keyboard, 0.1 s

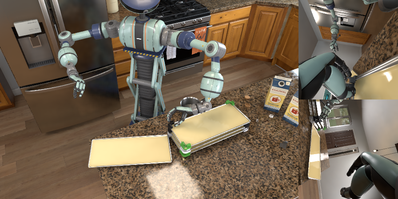R -455 955 1112, -10 54 -84, 78 -48 -40, 20, tips 15 22 124, 15 71 126, 6 44 74, -10 40 66. L 113 1068 987, -59 64 -49, 78 29 -56, 28, tips 15 -25 124, 21 -68 125, 4 -69 125, -13 -68 122. Camera 1168, -2 67 75, 100 2 0

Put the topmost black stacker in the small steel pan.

R> x1 L> x7 thumb 0 -1 0 index 0 2 0 middle 0 2 0 ring 0 2 0
